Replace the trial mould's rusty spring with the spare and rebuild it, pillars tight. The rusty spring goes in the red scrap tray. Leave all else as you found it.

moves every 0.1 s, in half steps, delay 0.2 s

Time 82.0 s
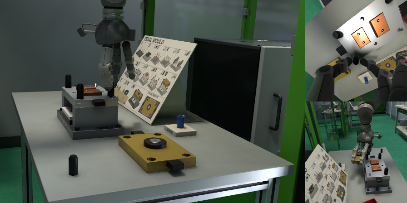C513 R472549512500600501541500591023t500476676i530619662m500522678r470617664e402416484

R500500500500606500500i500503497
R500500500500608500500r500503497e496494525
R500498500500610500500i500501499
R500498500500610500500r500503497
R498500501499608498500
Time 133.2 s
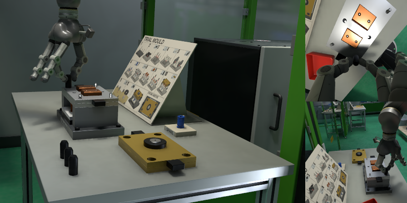C513 R435551540500600499468500405013t500480675i530611668m500516677r470606672e372405534

R497498499500390500500
R497496499502390499500i500494503
R497496499501390502500
R499496498501390502500i500496502
R499496498500390500500i500495502
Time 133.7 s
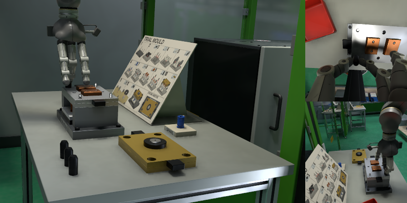C513 R435551540500600500568500427013t500481675i530601674m500516677r470608670e376403525

R499496498500390500500
R498496497501390502500
R500496496501390502500i500497501
R501496497500390500500
R501496497500390500500
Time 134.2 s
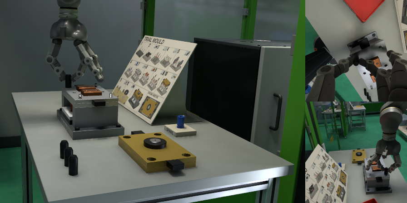C513 R435551540500600500597500525013t500481675i530595676m500516677r470608670e379402518

R501496497500390500500
R503496496500390500500
R503496496500390500500
R503496498500390500500
R503496498500390500500
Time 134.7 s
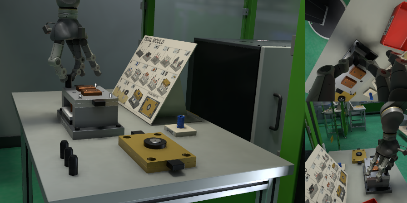C513 R434551540500600500524500597013t500481675i530594676m500516677r470608670e382402511

R503496498500390500500
R504496500500390500500
R504496500500390500500
R504496500500390500500
R504496503499390498500
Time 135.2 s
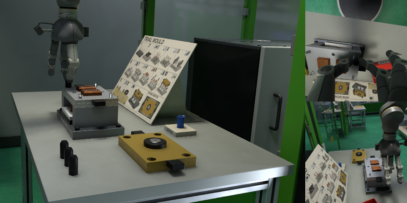C513 R434550540500600500427499568013t500481675i530594676m500517677r470608670e385403504

R504496503499390498500
R504496503500390500500
R504496503500398500500
R502496503502436499500
hold
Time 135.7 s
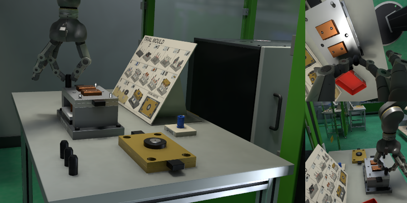C513 R435550539500600500402500481013t500481675i530594676m500517677r470608670e389405497

R502496503500498500500
hold
hold
Rt500522490m500466482
R501496502502506499500t500508497m500487495
R501496502502518499500t500499500m500501500
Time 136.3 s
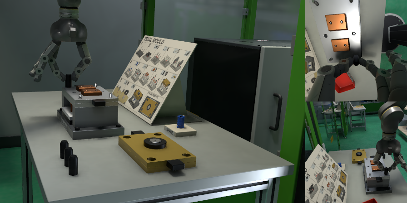C513 R435550539499600500404499471013t500481675i530594676m500517677r470608670e389406496

R501498502500536500500t500498500m500502500
R499498503500570500500t500498500
R499500503499598498500
R500500500500610500500
R500500500500612500500
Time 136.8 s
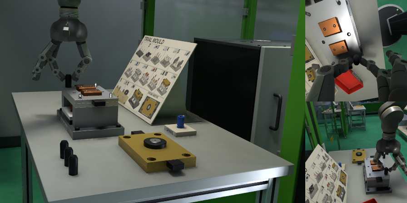C513 R435550540500600500402500522019t500478675i530594676m500521678r470608670e387404500

R500500500500610500500
R500500500500610500500
R499500498498610501500
R499500498498610501500
R500498500500610500500
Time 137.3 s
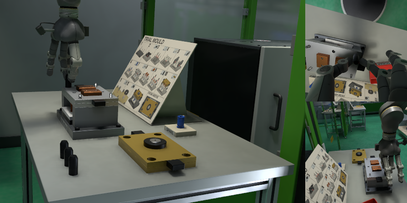C513 R435550540500600500463500593019t500478675i530594676m500520678r470608670e384403507

R500498500500610500500
R500500500500610500500
R500500500500610500500t500501499
R498500501500610500500
R498500501500610500500
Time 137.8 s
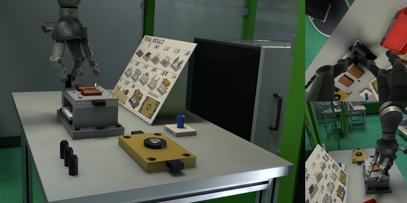C513 R435550540500600500571500570019t500478675i530594676m500520678r470608670e381402514

R500500500500610500500
R500500500500610500500
R501500502499610498500t500502500
R501500502499610498500
R500500500500610500500
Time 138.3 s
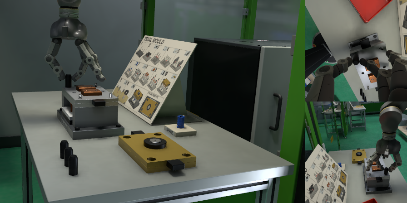C513 R435550540500600500596500471019t500478675i530594676m500520678r470608670e378403521

R502500499500610500500
R502500499500610500500
R500500500500612500500t500502499
R500500500500610500500
R500500500499610498500e487504526
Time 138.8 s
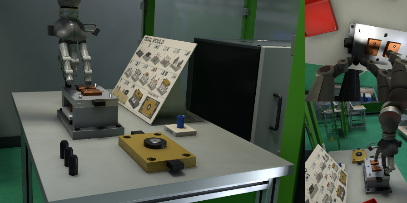C513 R435550540500600500519500402018t500478675i530594676m500520678r470608670e375404529

R500500500499610498500
R499500498500610500500
R500500500500610500500
R500500500500610500500
R500500500498610501500
